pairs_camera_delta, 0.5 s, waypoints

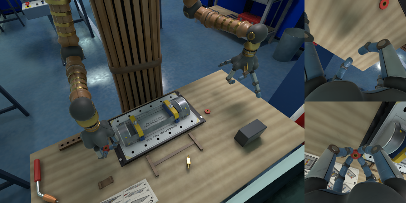R -217 214 763, 6 67 74, 99 -12 3, 27, tips 0 -22 178, 23 0 178, 0 25 178, -23 0 178. L 482 -116 941, 6 66 75, -90 36 -24, 31, tips 0 26 162, 146 0 157, 0 -25 163, -145 0 158. Base. Camera 813, -6 -66 -75

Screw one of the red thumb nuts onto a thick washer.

R: position x=+44 y=-70 z=+7 rotation rx=-1.6 ry=-20.1 rz=-22.6 grip=-15 thumb thumb_x=+0 thumb_y=+14 thumb_z=-8 index index_x=-23 index_y=-1 index_z=-13 middle middle_x=+1 middle_y=-21 middle_z=-12 ring ring_x=+23 ring_y=+0 ring_z=-13 | L: position x=+0 y=+0 z=+0 rotation rx=-0.1 ry=+0.0 rz=+0.1 grip=+1 thumb thumb_x=+0 thumb_y=+0 thumb_z=+0 index index_x=+0 index_y=+0 index_z=+0 middle middle_x=+0 middle_y=+0 middle_z=-1 ring ring_x=+0 ring_y=+0 ring_z=+0 | base forward=+0 left=+0 turn_left=+0.0
